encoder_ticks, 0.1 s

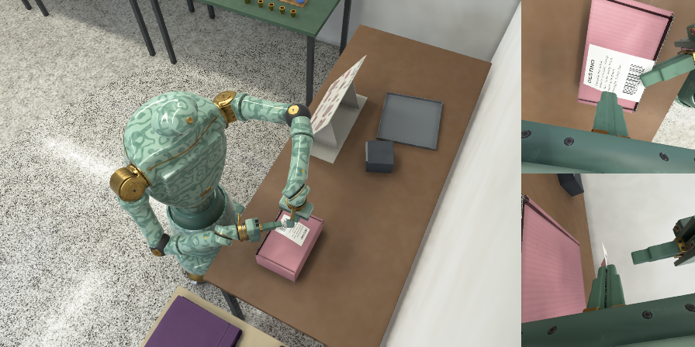R joints 30 10 -37 111 -144 39 62, 520 75 173, 53 84 -5, 7 2 100, 0. L joints 121 23 -108 79 141 -102 12, 568 123 224, 0 0 -100, -95 -30 0, 0. Torso joints 259. Base. Camera 1067 -385 1715, -42 31 -85, 69 72 -7
2386,2163,1628,3307,407,2495,2749,0,3424,2305,824,2952,3656,890,2185,0,259,0,0,2048

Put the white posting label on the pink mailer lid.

2374,2170,1618,3276,452,2453,2719,0,3393,2306,823,2958,3618,918,2180,0,259,0,0,2048
